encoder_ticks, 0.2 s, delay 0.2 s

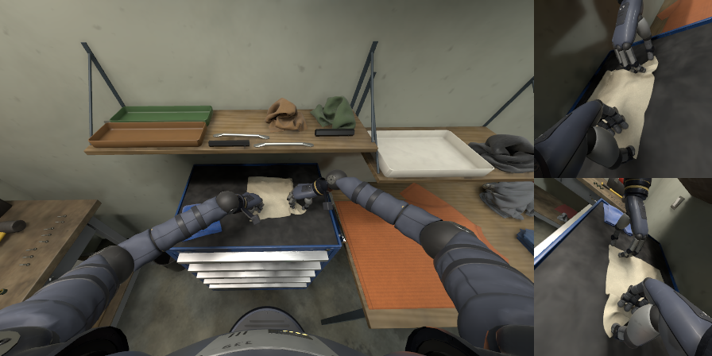R joints 48 36 -68 74 89 -51 -54, 548 -137 983, 0 0 -100, 26 97 0, 29, tips 15 25 124, 21 69 126, 4 69 125, -13 69 122, -28 72 109. L joints 34 28 -62 94 31 -53 21, 515 52 981, 0 0 -100, -80 60 0, 30, tips 15 -24 125, 21 -69 125, 4 -69 125, -12 -69 121, -28 -72 109. Torso joints 940. Base. Head 0 49. Camera 128 0 1649, 66 0 -75, 0 -100 0
2590,2452,1280,2890,3059,1470,1438,29,15,25,124,21,69,126,4,69,125,-13,69,122,-28,72,109,2439,2372,1346,3118,2396,1439,2288,30,15,-24,125,21,-69,125,4,-69,125,-12,-69,121,-28,-72,109,940,0,0,2048,2049,2601

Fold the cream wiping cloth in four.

2587,2448,1280,2881,3059,1473,1431,30,15,24,125,21,69,126,4,69,125,-13,69,122,-27,72,109,2437,2370,1345,3110,2394,1446,2286,29,15,-24,125,21,-69,125,4,-68,125,-12,-69,122,-28,-72,109,940,0,0,2048,2049,2601
